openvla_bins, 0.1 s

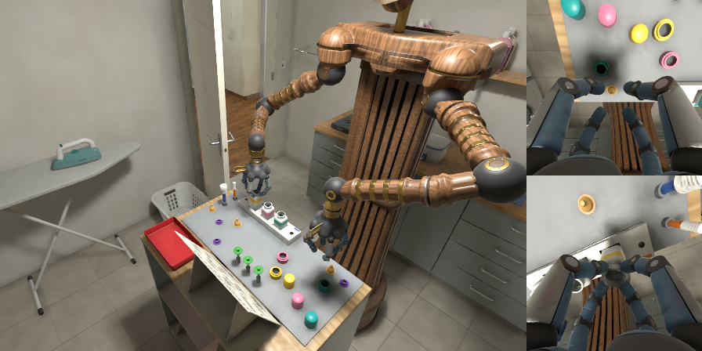R -36 81 1486, -2 82 57, 44 -51 74, 34, tips 0 -27 177, 28 0 178, 0 27 178, -28 0 178. L 231 278 1121, -2 82 57, -100 -4 3, 50, tips 0 35 179, 35 0 179, 0 -35 179, -35 0 179. Base. Camera 1058, 2 -82 -57

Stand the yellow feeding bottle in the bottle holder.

128 130 130 128 128 128 25 128 128 128 128 128 128 128 128 128 128 128 128 128 128 128 128 128 128 66 128 128 128 128 128 128 128 128 128 128 128 128 128 128 128
